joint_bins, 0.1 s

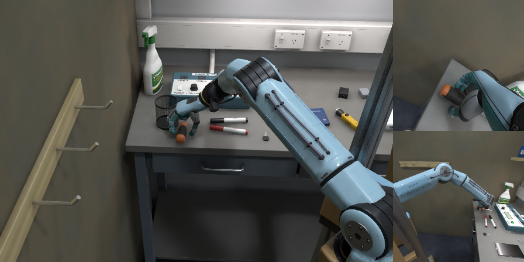R joints 94 67 -27 67 87 60 -109, 106 -823 26, 15 -7 -99, 65 -74 16, 47, tips 15 16 124, 24 78 125, 6 78 125, -10 40 66, -21 39 60. Torso joints 697. Camera 963 210 1064, -53 -59 -61, -75 67 0

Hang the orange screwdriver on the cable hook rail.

128 128 128 128 128 128 128 116 128 131 128 128 126 128 128 125 128 128 128 128 128 128 128 128
